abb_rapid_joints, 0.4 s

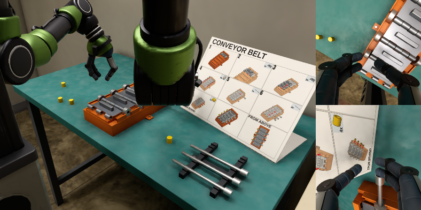R joints -42 12 67 -64 -42 -102, 568 72 916, 41 0 -91, -91 0 -41, 24, tips 0 -21 145, 12 20 147, -12 20 147. L joints 28 -15 118 35 -97 91, 373 321 996, 6 14 -99, 44 -89 -10, 21, tips 0 20 145, 12 -19 146, -12 -19 146. Torso joints 812. Base. Camera -155 -415 1379, 65 57 -50, 66 -75 0
T_ROB_R: MoveAbsJ [-41.6,11.8,66.9,-63.9,-42.1,-102.1], vmax, fine, tool0;
T_ROB_R: g_MoveTo 24.3;
T_ROB_R: Set_thumb [0.0,-21.2,145.4];
T_ROB_R: Set_index [11.5,20.2,146.9];
T_ROB_R: Set_middle [-11.5,20.2,146.9];
T_ROB_L: MoveAbsJ [28.0,-15.3,118.5,34.6,-96.6,91.3], vmax, fine, tool0;
T_ROB_L: g_MoveTo 21.4;
T_ROB_L: Set_thumb [0.0,19.5,144.9];
T_ROB_L: Set_index [11.5,-18.9,146.3];
T_ROB_L: Set_middle [-11.5,-19.1,146.3];
Set_torso [812.5];
Set_base [0.0,0.0,0.0];

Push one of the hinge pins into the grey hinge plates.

T_ROB_R: MoveAbsJ [-45.0,16.6,60.2,-66.5,-44.2,-97.6], vmax, fine, tool0;
T_ROB_R: g_MoveTo 24.0;
T_ROB_R: Set_thumb [0.0,-21.8,145.1];
T_ROB_R: Set_index [11.5,19.9,147.2];
T_ROB_R: Set_middle [-11.5,19.7,147.1];
T_ROB_L: g_MoveTo 21.3;
T_ROB_L: Set_thumb [0.0,18.7,144.9];
T_ROB_L: Set_index [11.5,-18.4,146.2];
T_ROB_L: Set_middle [-11.5,-18.4,146.2];
Set_base [0.0,0.2,0.0];
